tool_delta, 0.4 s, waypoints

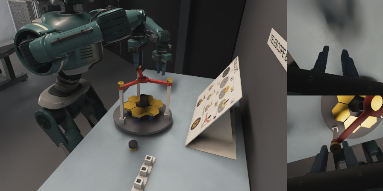R -20 346 899, 2 100 -2, -40 -1 -92, 33. L 107 472 1098, 0 100 0, 65 0 -76, 28. Base. Camera 1382, 1 50 87, 100 -1 0

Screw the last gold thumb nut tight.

R500501501500500397500 L500500500 B500500500
